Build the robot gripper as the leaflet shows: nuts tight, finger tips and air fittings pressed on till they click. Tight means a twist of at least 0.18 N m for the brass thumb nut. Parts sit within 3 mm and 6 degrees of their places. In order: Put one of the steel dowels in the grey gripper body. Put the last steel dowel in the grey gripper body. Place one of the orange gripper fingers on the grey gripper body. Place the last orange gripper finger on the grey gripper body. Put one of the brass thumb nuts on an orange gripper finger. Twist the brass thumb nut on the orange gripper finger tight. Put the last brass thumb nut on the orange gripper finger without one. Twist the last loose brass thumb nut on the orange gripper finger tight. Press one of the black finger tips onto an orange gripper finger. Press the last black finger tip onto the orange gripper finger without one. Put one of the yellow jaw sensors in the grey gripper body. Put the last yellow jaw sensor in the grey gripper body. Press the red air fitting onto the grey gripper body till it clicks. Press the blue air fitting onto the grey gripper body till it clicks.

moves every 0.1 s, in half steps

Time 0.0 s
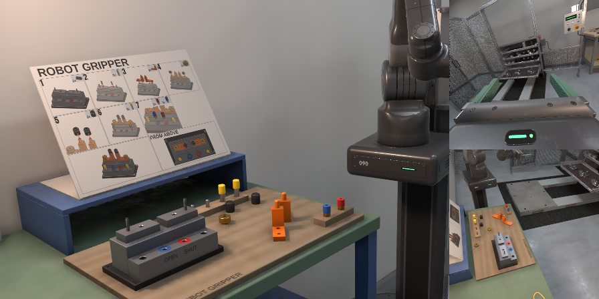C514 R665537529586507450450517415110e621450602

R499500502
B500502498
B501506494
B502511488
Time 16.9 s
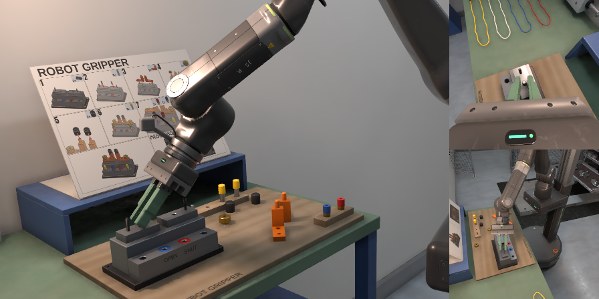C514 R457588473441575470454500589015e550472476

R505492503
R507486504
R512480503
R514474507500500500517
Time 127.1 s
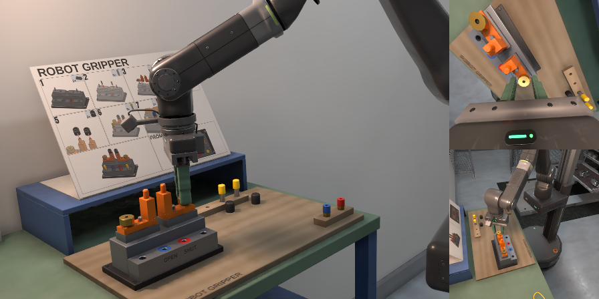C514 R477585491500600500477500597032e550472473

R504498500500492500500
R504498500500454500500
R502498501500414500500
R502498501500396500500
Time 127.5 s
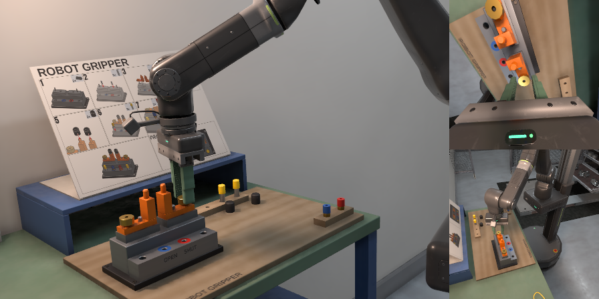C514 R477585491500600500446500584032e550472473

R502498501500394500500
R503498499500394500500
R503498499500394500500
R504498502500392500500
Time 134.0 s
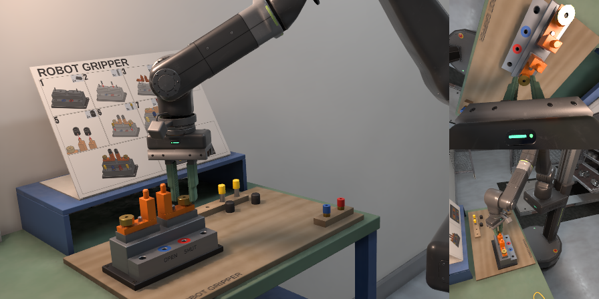C514 R477585492500600500403501523024e550472473

hold
hold
R503498499
hold
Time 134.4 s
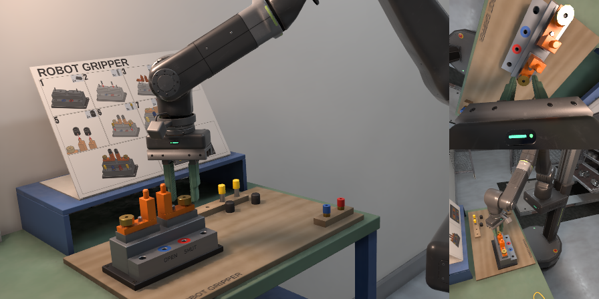C514 R477585491500600500403500523033e550472473

hold
hold
R502498501500458500500
R502498501499416502500
R504498502499402502500
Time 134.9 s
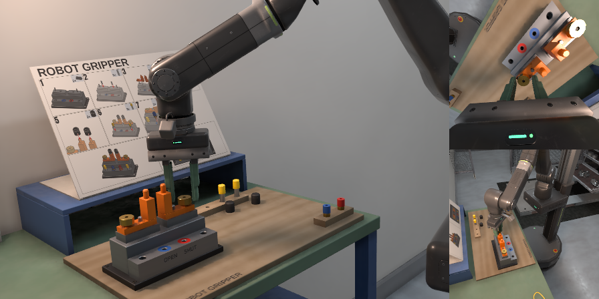C514 R477585491500600500400500492033e550472473

R504498502500402500500
R503498499500402500500
R503498499500402500500
R502498501500402500500
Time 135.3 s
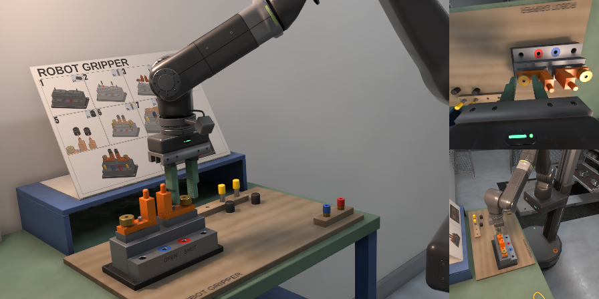C514 R477585491500600500433500426033e550472473

R502498501500402500500
R504498502500402500500
R504498500500402500500
R503498499499402502500
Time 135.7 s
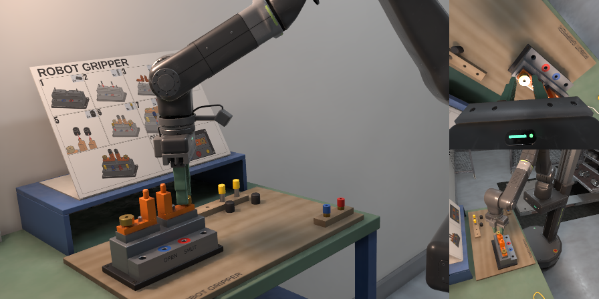C514 R477585491501600500502500400033e550472473

R502498501499402502500
R504498502500404500500
R502498501500408500500
R503496499500430500500
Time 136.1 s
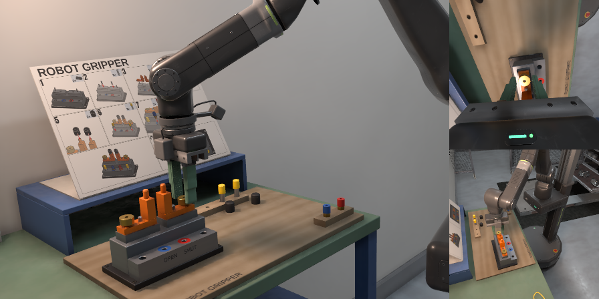C514 R477585491500600500569500427033e550472473

R502494501502454501500
R502490501502472501500
R504486502500484500506
R508482506500490500500
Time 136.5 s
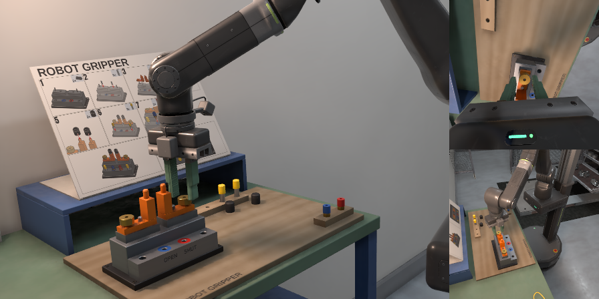C514 R477583492500600500585500447033e551471473

R514478513503492499500
R524480523509486495500
R534486535512480493500
R539494543515476492500
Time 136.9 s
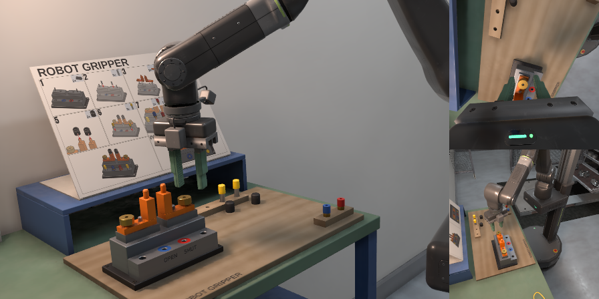C514 R481579496503600506590500457039e554469474

R543500550519474494500
R543504550519472494500
R543506550519472494500
R542508551520472496500
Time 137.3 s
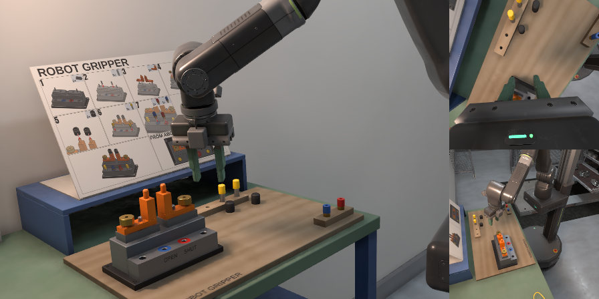C514 R490580507505598521597499477039e557466475

R542510551521472499500
R540512551521472499500
R540514551521472499500
R539516552520472501500
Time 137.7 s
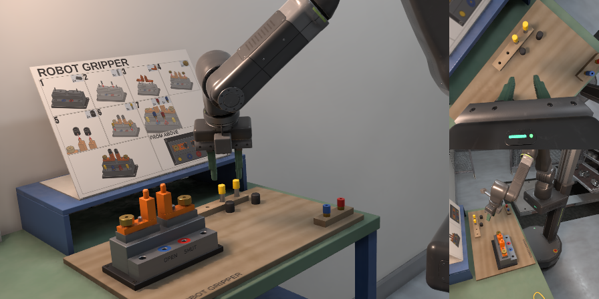C514 R498583519500593536600500499039e560464477

R537518552520474501500
R537518552520474501500
R537520552521472503500
R535520552520472505500
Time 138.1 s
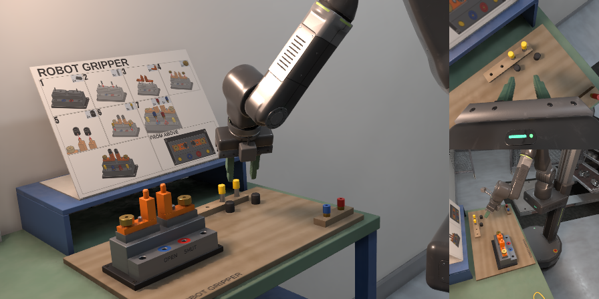C514 R506588531491587549598500520039e562464482

R532522549517474506500
R526526546515476505500
R524528543513478506500
R521528539513480506500
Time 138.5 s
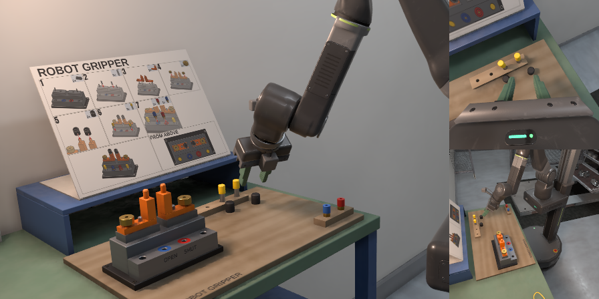C514 R512594541478580556593500537039e563466495

R515530534511484505500
R507528528507488504500
R503518517
R502506505
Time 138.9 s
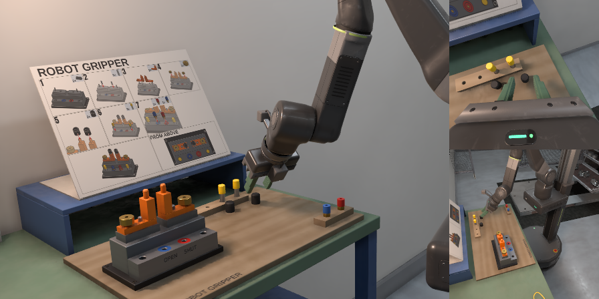C514 R514600547471576558589499545039e562470506

R500500500499498502500
hold
hold
hold
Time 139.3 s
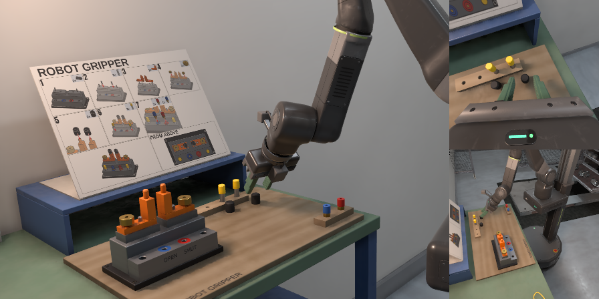C514 R514600547470576557589500546039e562470507

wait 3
R501500498
hold
hold
R500510504
R498520513
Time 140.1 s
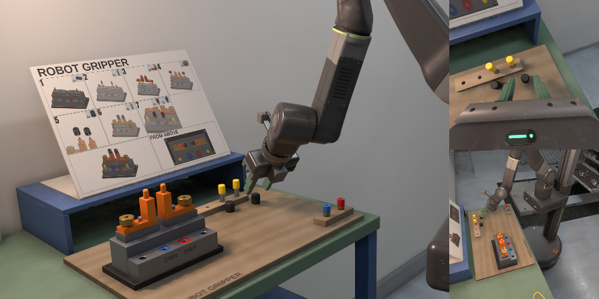C514 R514601548470576557589500546039e561471508

R497526516
R496526513
R498518508
R500508504
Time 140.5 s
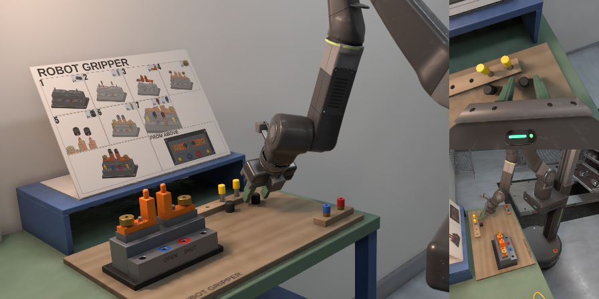C514 R513607551471576557589500546039e558475512

R499502502
R500500500
hold
R503498499500500500461
hold
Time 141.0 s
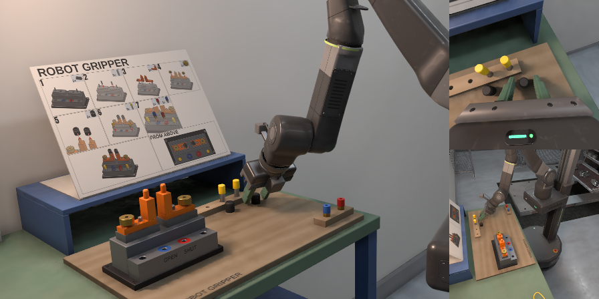C514 R513607551470576557589500546039e558476513

hold
hold
hold
hold
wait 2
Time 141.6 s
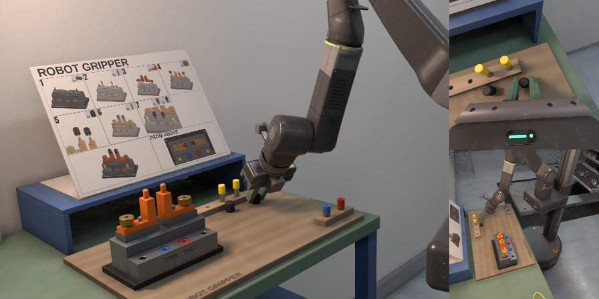C514 R513607551470576557589500546020e558476513

R496484494
R492466485
R481448466500496500500
R467438448502494501500
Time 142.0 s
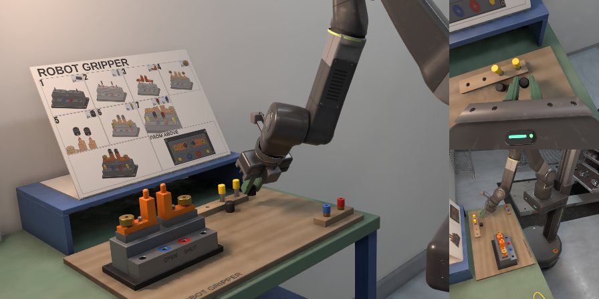C514 R509599546469576557588500547020e560471506

R458434435502492501500
R453438428501492498500
R449442426500492500500
R448444424500492500500
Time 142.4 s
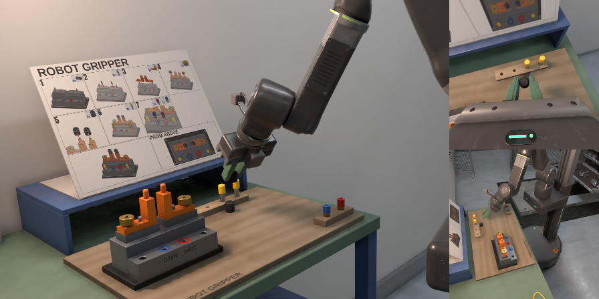C514 R498586530466576555585500553020e563464489

R447446421500490500500
R447450421500490500500
R447454421500492500500
R446454420500492500500
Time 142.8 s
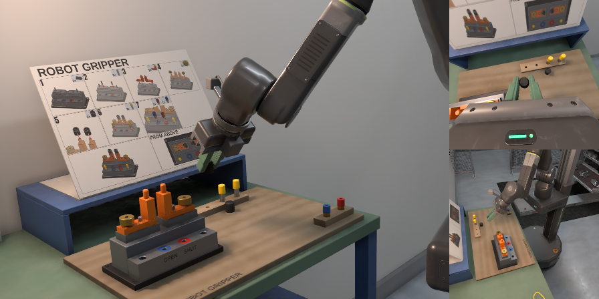C514 R486575512462576553581500559020e565461475

R446458418500490500500
R446462418500490500500
R445468417499490502500
R446478420499492502500
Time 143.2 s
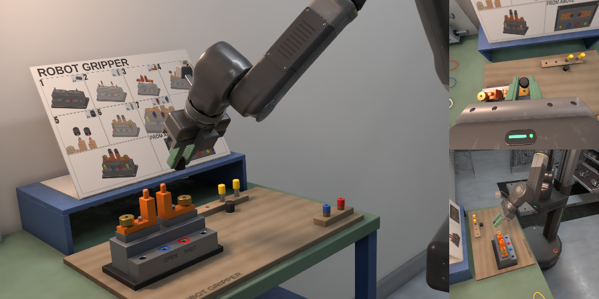C514 R473567494458576549576500565020e565461466

R456494436500492500500
R471508455500494500500
R486512478
R496506494
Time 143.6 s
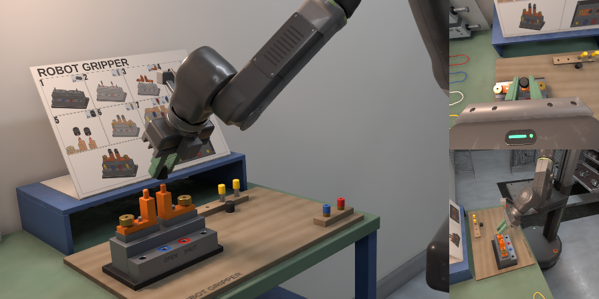C514 R467569485457576548574500567020e561464460

R502502501
hold
R504500502
R502500501
hold
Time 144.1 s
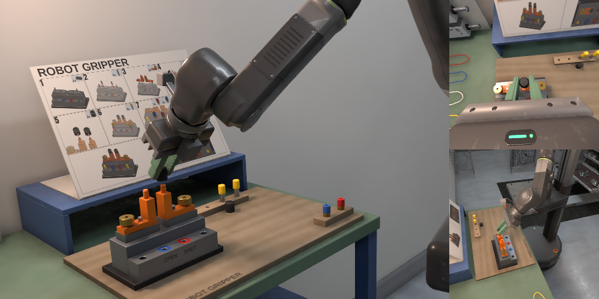C514 R467569485457576548574500567020e560464460

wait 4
R504498502
R505498503
hold
hold
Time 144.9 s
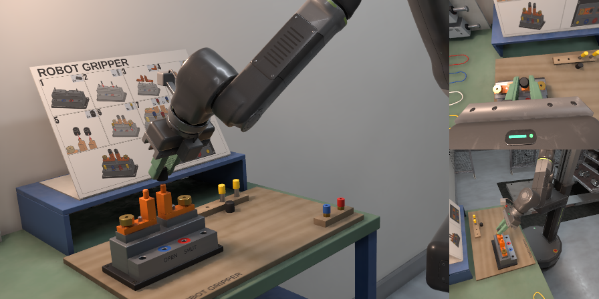C514 R467569485457576548574500567020e561464461

R502498501
hold
R504502502
R504506500
R504506500
R503506499
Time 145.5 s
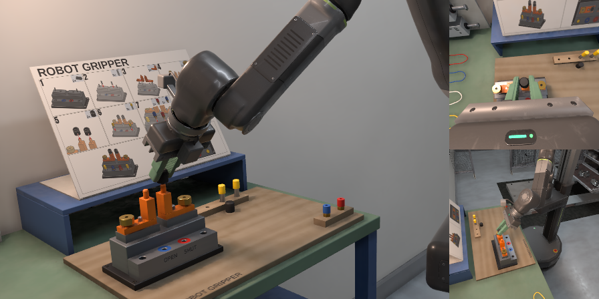C514 R467571485457576548574500567020e560465460

R502506501
R502508501
R504510502
R504514502
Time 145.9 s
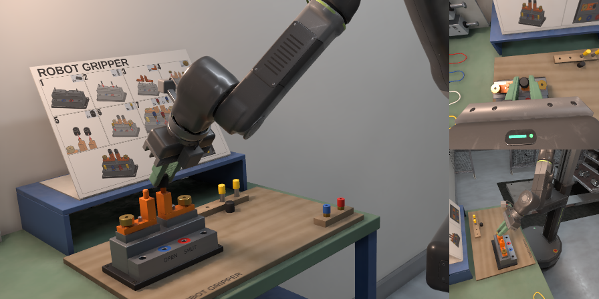C514 R467573485457576548574500567020e559466460

R504516502
R504518502
R504516502
R504518502
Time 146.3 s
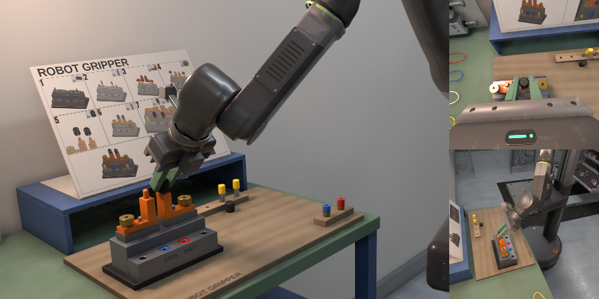C514 R467575485456576548574500567020e557467460

hold
hold
R504506502
R504500502
R504498502
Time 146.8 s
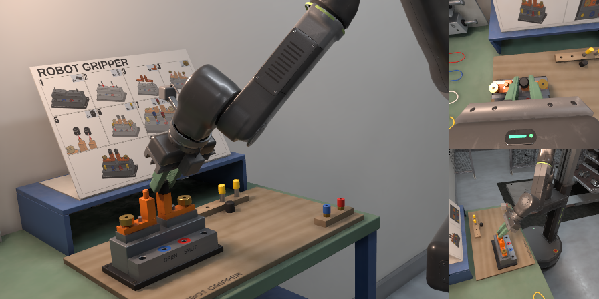C514 R467575485456576548574500567020e557467460

R504496502
hold
hold
R504496502500500500514
R504496502500500500508
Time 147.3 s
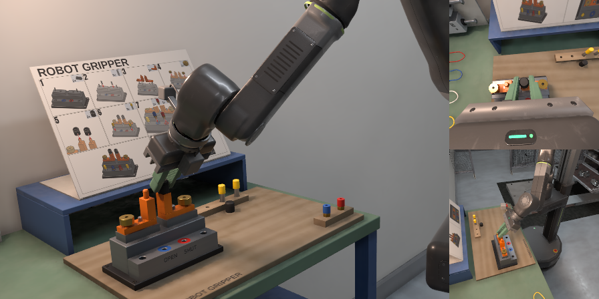C514 R467575485457576548574500567020e557467460

hold
hold
hold
hold
hold
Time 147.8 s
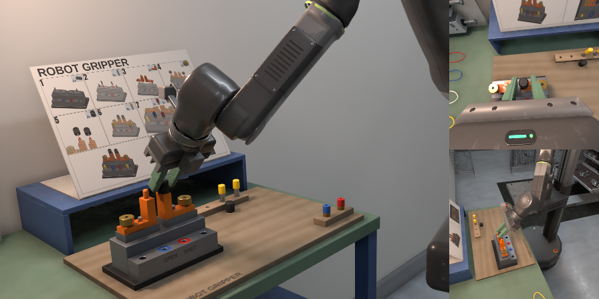C514 R467575485457576548574500567028e557467461

hold
R503494499
R504490497
R507486495
R510484494
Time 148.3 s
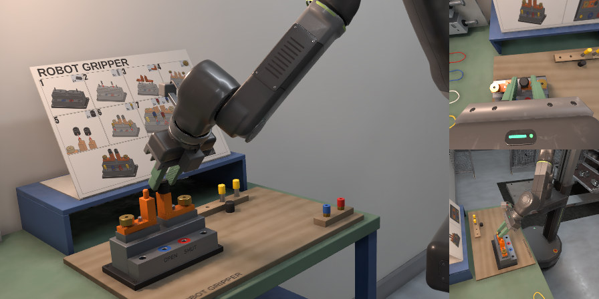C514 R468573485457576548574500567028e559466460

R511480492
R512474493500500500506
R518470495
R528470502
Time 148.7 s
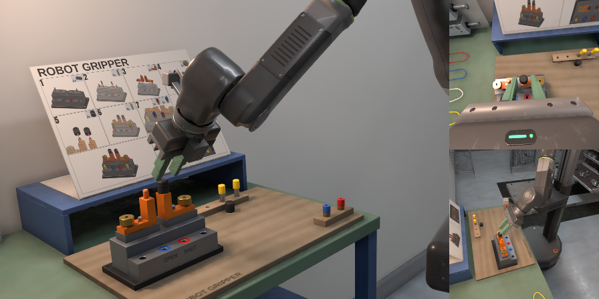C514 R470568483457576548574500567028e563463460

R540480524500504500500
R550496549502506501500
R553516568502506501500
R554530577499506502500
